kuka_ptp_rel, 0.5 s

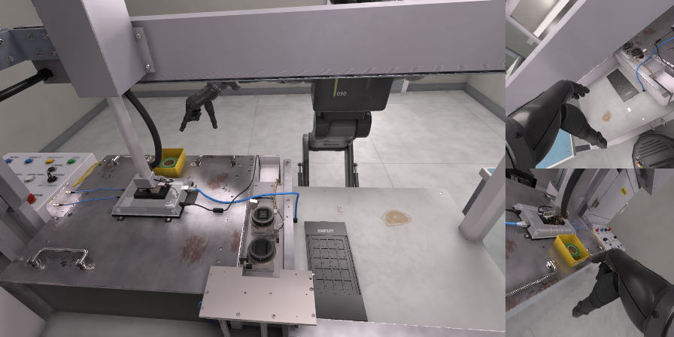R joints 125 108 -98 131 -132 100 -111, 309 -557 1041, 11 -17 -98, 50 -84 21, 72, tips 15 -12 123, 15 105 124, 6 44 74, -10 40 66, -21 39 59. L joints 136 11 -64 99 100 -115 92, 300 -24 1278, 0 0 -100, -100 0 0, 96, tips 15 12 123, 21 -106 124, 4 -106 125, -13 -107 122, -28 -104 102. Torso joints 259. Camera 1096 -268 1488, -78 -11 -62, -9 99 -6

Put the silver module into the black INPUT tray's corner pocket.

R: PTP_REL {A1 0.39, A2 10.49, A3 7.71, A4 -2.12, A5 1.77, A6 0.54, A7 -10.87}
L: PTP_REL {A1 -0.27, A2 0.10, A3 -0.12, A4 0.30, A5 -0.08, A6 0.15, A7 0.14}
SET_torso({t1 1.7})
